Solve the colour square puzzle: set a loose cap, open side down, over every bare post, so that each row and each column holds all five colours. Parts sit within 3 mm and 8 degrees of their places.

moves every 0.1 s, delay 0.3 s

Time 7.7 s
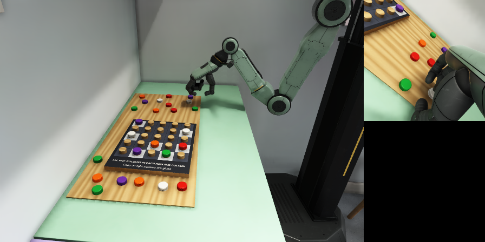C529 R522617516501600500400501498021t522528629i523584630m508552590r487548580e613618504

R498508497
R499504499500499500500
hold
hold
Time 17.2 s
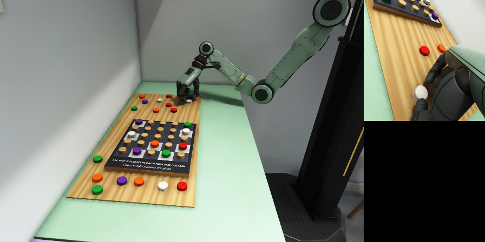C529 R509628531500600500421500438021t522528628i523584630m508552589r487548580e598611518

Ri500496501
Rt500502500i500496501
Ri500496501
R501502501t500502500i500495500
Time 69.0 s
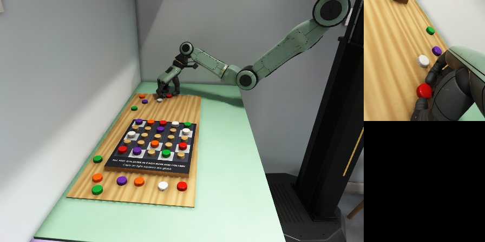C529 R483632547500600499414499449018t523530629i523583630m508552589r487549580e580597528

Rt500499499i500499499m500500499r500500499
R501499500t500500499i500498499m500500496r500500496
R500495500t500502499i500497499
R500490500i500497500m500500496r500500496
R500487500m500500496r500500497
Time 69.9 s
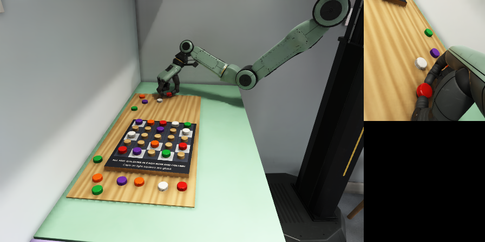C529 R483629547499600499414499450013t522533628i523578630m508552584r487549575e580597528

hold
hold
R499498495
R498495488
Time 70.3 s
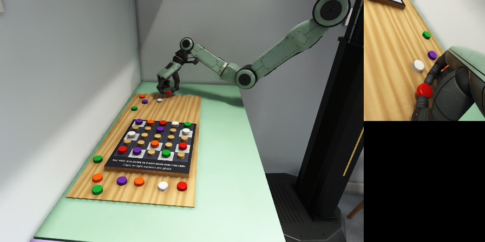C529 R483626547499600499414499449012t522533629i524578630m508553581r487550572e579596529

R497492478500499500500
R496490468500498500500
R494489458500498500500
R493489452500498499500
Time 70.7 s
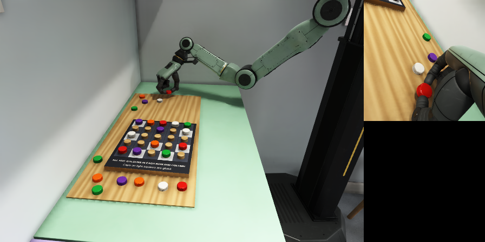C529 R483625546499600499414499449012t522533628i524578630m508553581r487550572e579596528

R492491449500498499500
R491494448
R492496448500499500500
R492498448500498501500
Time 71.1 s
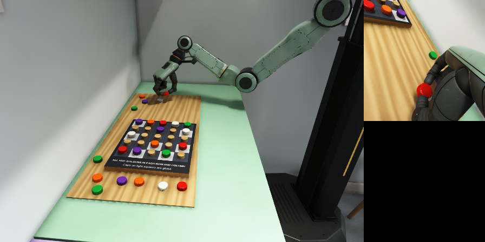C529 R480620527500600500415500447012t523533628i524578630m508553581r487550572e577598520

R492499448499498501500
R492500448499498500500
R492500448500498500500
R492500448
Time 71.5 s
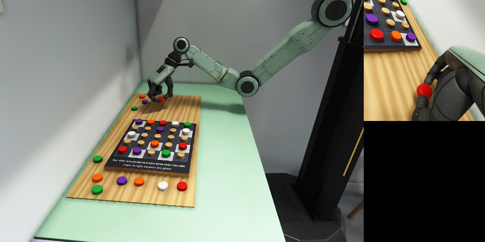C529 R476618504500600500416500445012t523533628i524578630m508553581r487550572e575598510

R492499449500499500500
R492498449499498500500
R492499449499498501500
R492500449500498501500
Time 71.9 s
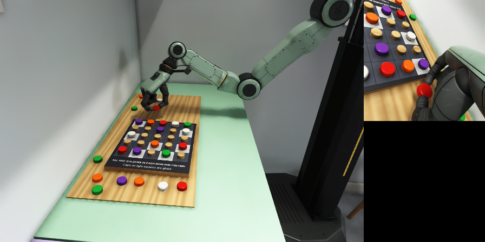C529 R472619481500600500418500443012t523533628i524578630m508553581r487550572e573597499

R493501454
R495502460499498501500
R496504469
R497506477
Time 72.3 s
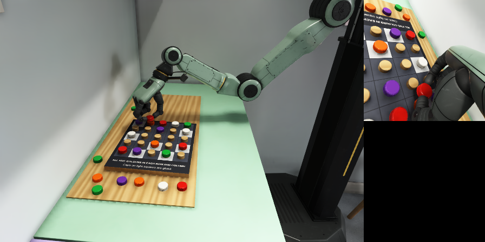C529 R469618458501600500420500441012t523533628i524578630m508553581r487550572e569594489

R498507487500499500500
R499506493
hold
R500501500
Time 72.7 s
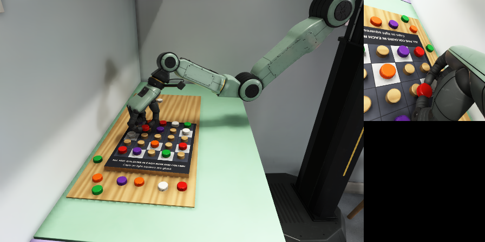C529 R466620443500600499421500439012t523533628i524578630m508553581r487550572e567591482

hold
hold
R499501500
R498503500
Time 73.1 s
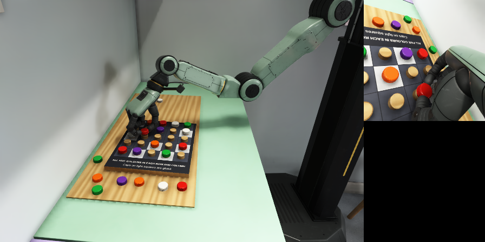C529 R466622441500600500421500438012t523533628i524578630m508553581r487550572e567591481

R499504501
R500505501
R500506500
R500506499
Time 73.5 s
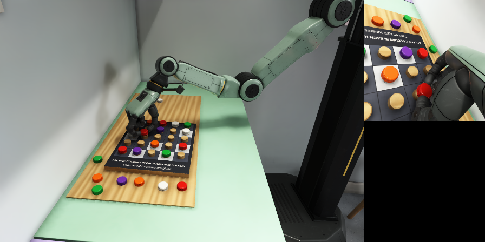C529 R466623441500600500421500438012t523533628i524578630m508553581r487550572e567591481

R500506499
R500506500
hold
hold
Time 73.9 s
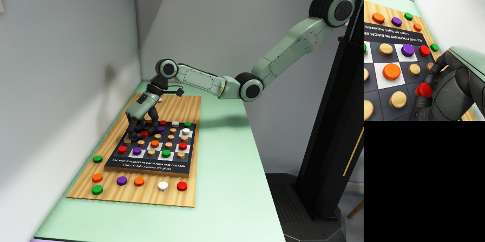C529 R466625441500600500421500438012t523533628i524578630m508553581r487550572e567591481

hold
Rt500501500i500497499m500500499
Ri500499500m500500499
Rt500499500i500501500m500500501
Rm500500501
